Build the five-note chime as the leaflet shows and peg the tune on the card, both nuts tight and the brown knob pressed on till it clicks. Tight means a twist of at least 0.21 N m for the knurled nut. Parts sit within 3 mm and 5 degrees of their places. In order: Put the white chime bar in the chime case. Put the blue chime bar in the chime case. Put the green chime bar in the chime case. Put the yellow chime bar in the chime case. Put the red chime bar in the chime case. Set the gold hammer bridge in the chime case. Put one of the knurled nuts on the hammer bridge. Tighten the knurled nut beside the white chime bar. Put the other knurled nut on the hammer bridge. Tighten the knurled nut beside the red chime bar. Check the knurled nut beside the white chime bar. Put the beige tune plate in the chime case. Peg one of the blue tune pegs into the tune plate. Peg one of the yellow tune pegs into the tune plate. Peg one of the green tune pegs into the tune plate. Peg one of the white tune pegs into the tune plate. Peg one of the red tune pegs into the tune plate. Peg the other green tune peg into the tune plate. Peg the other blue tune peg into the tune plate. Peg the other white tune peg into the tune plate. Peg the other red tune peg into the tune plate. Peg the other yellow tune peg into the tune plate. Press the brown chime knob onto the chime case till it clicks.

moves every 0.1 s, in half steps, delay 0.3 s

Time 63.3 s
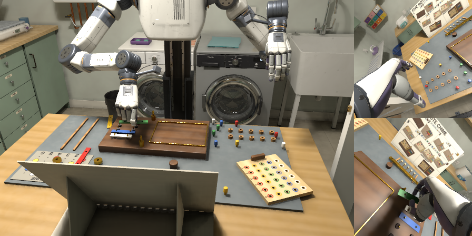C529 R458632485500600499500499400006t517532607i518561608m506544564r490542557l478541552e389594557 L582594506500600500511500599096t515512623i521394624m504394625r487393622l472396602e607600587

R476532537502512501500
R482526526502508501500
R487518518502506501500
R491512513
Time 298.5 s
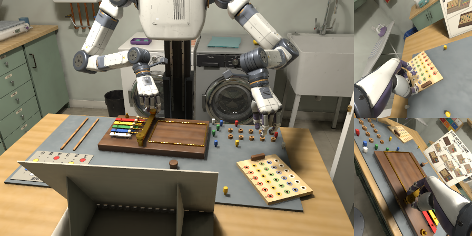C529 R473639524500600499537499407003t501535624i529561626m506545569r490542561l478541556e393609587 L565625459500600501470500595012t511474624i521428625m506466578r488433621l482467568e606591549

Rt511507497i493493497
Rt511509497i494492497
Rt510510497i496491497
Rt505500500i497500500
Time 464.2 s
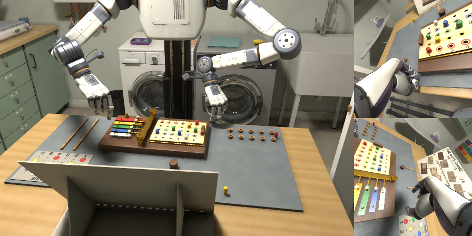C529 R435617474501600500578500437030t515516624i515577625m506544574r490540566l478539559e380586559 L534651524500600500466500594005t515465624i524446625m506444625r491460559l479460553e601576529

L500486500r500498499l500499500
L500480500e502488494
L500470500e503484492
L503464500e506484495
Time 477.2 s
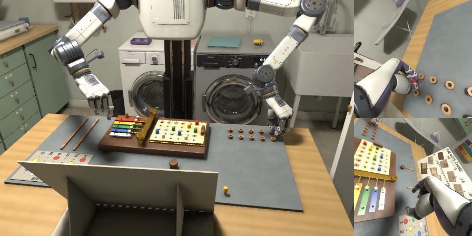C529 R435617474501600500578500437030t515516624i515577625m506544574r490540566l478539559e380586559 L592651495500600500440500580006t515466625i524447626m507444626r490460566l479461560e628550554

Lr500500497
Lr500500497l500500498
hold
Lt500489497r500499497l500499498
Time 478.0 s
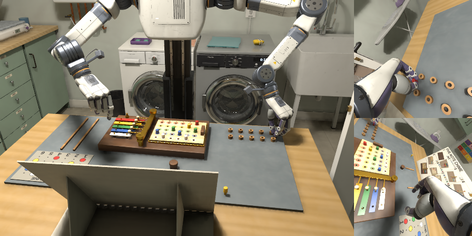C529 R435617474501600500578500437030t515516624i515577625m506544574r490540566l478539559e380586559 L592651495500600500440500580003t515463624i524447626m505443625r491459558l479460553e628550554

L500496500
L499492502r500499499l500499499
L500486500
L500480500
L500472500
L500466500
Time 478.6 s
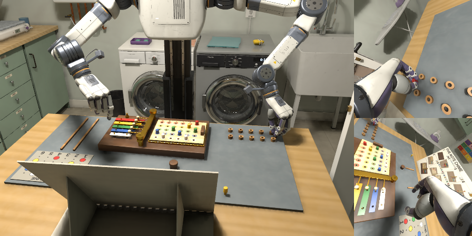C529 R435617474501600500578500437030t515516624i515577625m506544574r490540566l478539559e380586559 L592650495500600500440500580003t515463624i524447626m505443625r490458557l479459551e628550555

L500466500
L497468500
L494464501
L490456500
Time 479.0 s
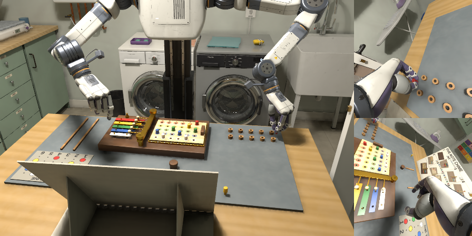C529 R435617474501600500578500437030t515516624i515577625m506544574r490540566l478539559e380586559 L592646495500600500440500580003t515463624i524447626m505443625r490458556l478458551e630547557

L476450503500504500500
L461452507500508500500
L444466510500512500500
L430484510500516500500
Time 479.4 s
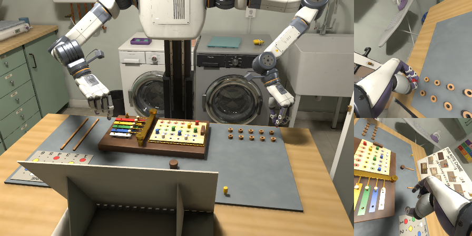C529 R435617474501600500578500437030t515516624i515577625m506544574r490540566l478539559e380586559 L591638495500600500440500580003t515463624i524447626m505443625r490458556l478458551e631545560

L425498509501520498500e485514458
L425500509500520500500e482514456
L426500512500520500500e480514455
L425500513500518500500
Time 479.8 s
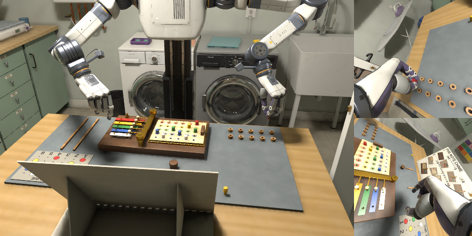C529 R435617474501600500578500437030t515516624i515577625m506544574r490540566l478539559e380586559 L582630497500600499445500584003t515463624i524447626m505443625r490458556l478458551e630545559

L423500512500518500500
L423500509502518501500t499490497r500499500
L421502508502520501500
L421502508500520500500e461524444
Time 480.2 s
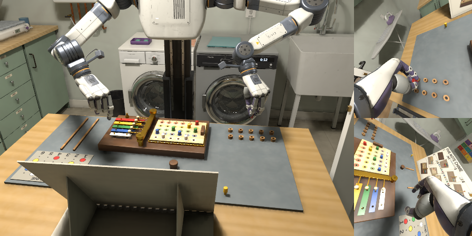C529 R435617474501600500578500437030t515516624i515577625m506544574r490540566l478539559e380586559 L565630499500600500459500591003t515463624i524447626m505443625r490458556l478458551e626548549

L422502511500520500500e457522443
L423500512500518500500e456522445
L424502511500518500500e452524450
L425502509500518500500e451524451
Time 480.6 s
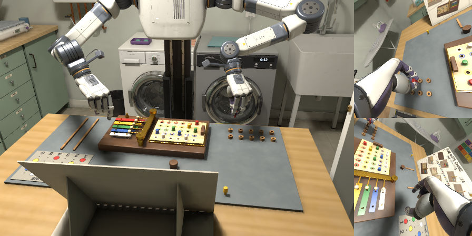C529 R435617474500600500578500437030t515516624i515577625m506544574r490540566l478539559e380586559 L550630501500600500471500596003t514463625i524448625m505443625r490457556l478458551e620554539

L424502511500520500500e447524453
L426500512500520500500e446524455
L426500512500518500500e444520458
L426500512500518500500e444518461
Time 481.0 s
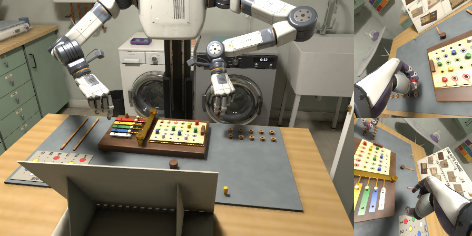C529 R435617474501600500578500437030t515516624i515577625m506544574r490540566l478539559e380586559 L536631503500600500482500598003t514463625i524448625m505443625r490457556l478458551e610558528

L428500513499520502500e442516464
L428502513499520502500
L428502513500518500500
L428504513502516501500
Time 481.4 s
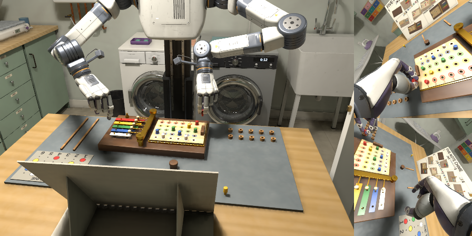C529 R435616474501600500578500437030t515516624i515577625m506544574r490540566l478539559e380585559 L519631506501600500497500600003t514463625i524448625m505443625r490457556l478458551e599562520

L438516513502514501500e443518480
L450526509500510500500
L465530505
L476528503
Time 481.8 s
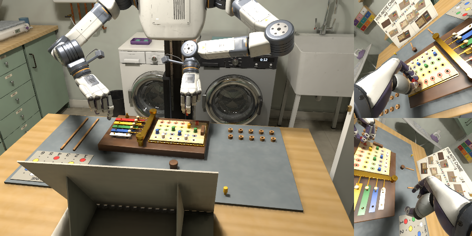C529 R435617474501600500578500437030t515516624i515577625m506544574r490540566l478539559e380586559 L505631508500600500510500600003t514463625i524448625m505443625r490457556l478458551e587567513

L487522501
L492516501
L496508499
L498504499t501489496m500508496
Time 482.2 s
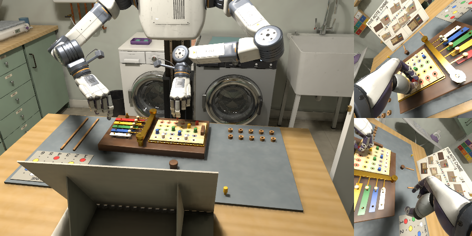C529 R435617474501600500578500437030t515516624i515577625m506544574r490540566l478539559e380586559 L497636510500600500514500599003t514463625i524448625m505443625r490457556l478458551e579571512

hold
L500502500
hold
L500500500
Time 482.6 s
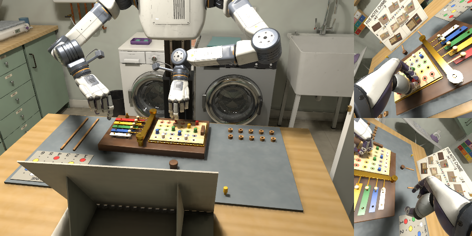C529 R435617474501600500578500437030t515516624i515577625m506544574r490540566l478539559e380586559 L495639510500600500514500599003t514463624i524448625m505443625r490457556l478458551e577572512

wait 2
L500500500499500502500
L500502500497500500500
L500504500497500500500
L500504500497500500500
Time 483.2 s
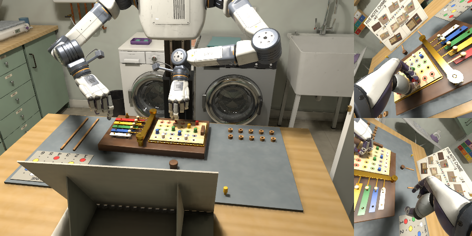C529 R435617474501600500578500437030t515516624i515577625m506544574r490540566l478539559e380586559 L495639510500600500514500599003t514463624i524448625m505443625r490457556l478458551e577572512

L500504500
L502504501
L500506500
hold
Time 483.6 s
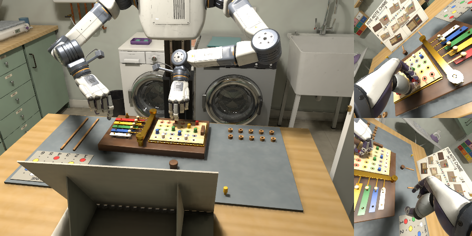C529 R435617474501600500578500437030t515516624i515577625m506544574r490540566l478539559e380586559 L495639509500600498514502599003t514463624i524448625m505443625r490457556l478458551e577573512

L500504500
L500504500
L500508500
L500508500
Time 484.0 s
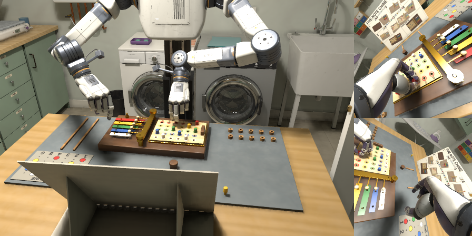C529 R435617474501600500578500437030t515516624i515577625m506544574r490540566l478539559e380586559 L495640509500600498514502599003t514463624i524448625m505443625r490457556l478458551e577573512

L499508502
L500508500
L500508500e497498498
hold
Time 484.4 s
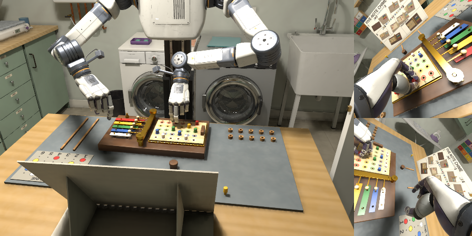C529 R435617474501600500578500437030t515516624i515577625m506544574r490540566l478539559e380586559 L495642509500600498514502599003t514463624i524448625m505443625r490457556l478458551e577574513

L500502500
L500502500
hold
hold
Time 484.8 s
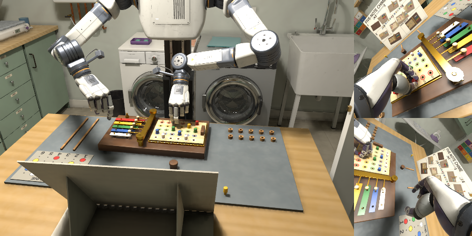C529 R435617474501600500578500437030t515516624i515577625m506544574r490540566l478539559e380586559 L495643510500600498514502599003t514463624i524448625m505443625r490457556l478458551e577574513

Lt500492498i499503499m500506498
Lt500497499i500501499m500502499
Lt500501500i500499500m500499500
Lt500503500i500497500m500497500
Lt500505500i500495500m500495500
Lt501511500i500486500m500489500r500501502l500502504
Lt501512500i500486500m501491500r500502506l500501503
Lt501509500i500492500m501496500r500501504l501502506
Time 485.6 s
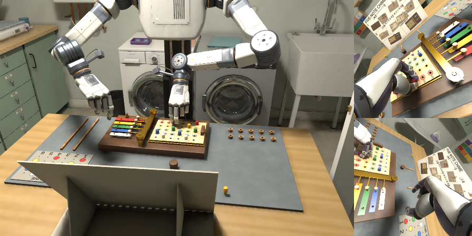C529 R435617474501600500578500437030t515516624i515577625m506544574r490540566l478539559e380586559 L495643510500600498514502599006t514465624i524446625m505441625r490457556l478458551e577574513

Lt500501500m501501500l500500503
Lt500497500i500501500m500502500r500500502l500500503
Ll500500502
Lr500500502
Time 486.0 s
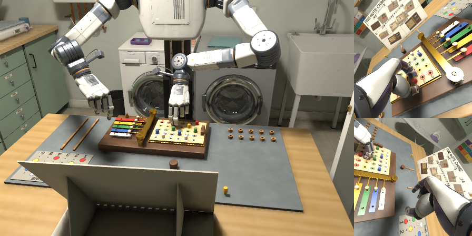C529 R435617474501600500578500437030t515516624i515577625m506544574r490540566l478539559e380586559 L495643510500600498514502599027t515475624i524433625m506432625r490459560l478460554e577574513

Lr500500502
L500496500r500500502l500500501
L500492500r500500502
L500488500
L500482500r500501501l501501501
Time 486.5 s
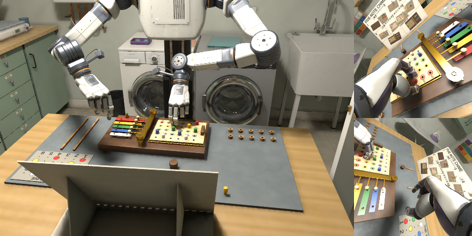C529 R435617474501600500578500437030t515516624i515577625m506544574r490540566l478539559e380586559 L495643510500600498514502599025t515473624i524433625m506434625r490459563l478460558e577574513

L500478500r500501501
L500474500
L502474497
L504472488503500500500
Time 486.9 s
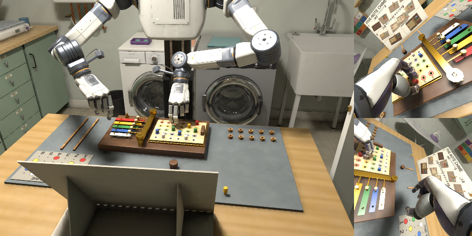C529 R435617474501600500578500437030t515516624i515577625m506544574r490540566l478539559e380586559 L495641510500600498514502599025t515473624i524433625m506434625r490459565l478460559e577573512

L509472472e516470491
L514474459503500500500e522462493
L524484444e533464498
L530494433e538468505
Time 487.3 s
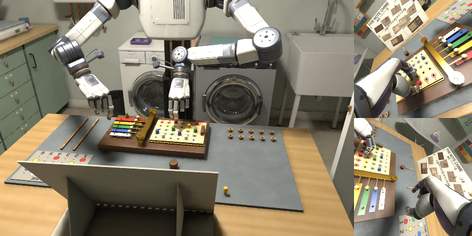C529 R435617474501600500578500437030t515516624i515577625m506544574r490540566l478539559e380586559 L496636509500600498514502599025t515473624i524433625m506434625r490460566l479461560e578571512

L533500425
L529500423
L532502422
L533500421e524476504
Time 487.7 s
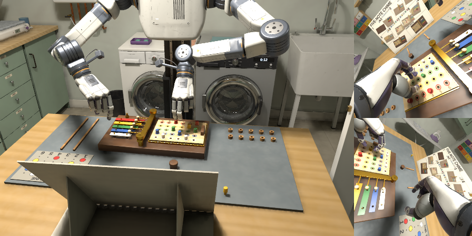C529 R435617474501600500578500437030t515516624i515577625m506544574r490540566l478539559e380586559 L500632498500600500514500599025t515473624i524433625m506434625r490460566l479461560e584564511

L533500421500500500500e519474504
L534500424e515478503
L534500424
L537502423
